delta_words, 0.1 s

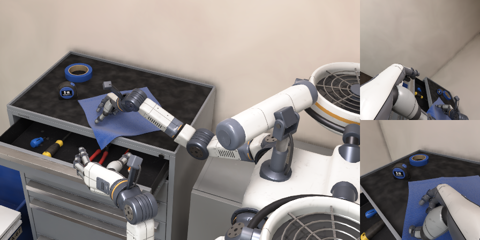R -245 1070 1425, -65 76 -4, -6 0 100, 32, tips 15 14 125, 15 79 125, 6 44 74, -10 40 66, -22 39 60. L -150 821 928, 1 20 98, 100 4 -2, 96, tips 15 12 123, 21 -106 124, 4 -106 125, -13 -107 122, -28 -104 102. Camera 2060, 3 60 80, 100 -5 0

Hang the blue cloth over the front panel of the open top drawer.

R down 6 open 1t500500500i500500500m500500500r499500500l500500500 L right 0
